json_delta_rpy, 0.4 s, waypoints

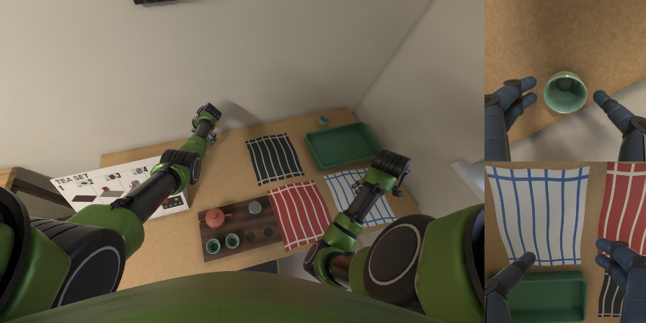R 392 -491 943, 0 0 -100, -31 95 0, 77, tips 0 -48 145, 12 47 147, -12 47 147. L 703 218 808, 0 0 -100, 39 92 0, 73, tips 0 45 145, 12 -45 147, -12 -45 147. Base. Camera 100 1 1655, 48 1 -88, 2 -100 0

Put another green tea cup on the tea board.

{"right": {"position": {"x": 0.1, "y": 0.7, "z": -0.1}, "rotation": {"roll": 0.0, "pitch": 0.0, "yaw": 0.8}, "thumb": {"thumb_x": 0.0, "thumb_y": -0.3, "thumb_z": 0.0}, "index": {"index_x": 0.0, "index_y": -0.1, "index_z": 0.0}, "middle": {"middle_x": 0.0, "middle_y": 0.4, "middle_z": 0.0}}, "left": {"position": {"x": 0.0, "y": 0.0, "z": -10.0}, "rotation": {"roll": 0.0, "pitch": -0.2, "yaw": -0.1}, "index": {"index_x": 0.0, "index_y": -0.4, "index_z": 0.0}}, "base": {"forward": 0.0, "left": 0.1, "turn_left": 0.0}}
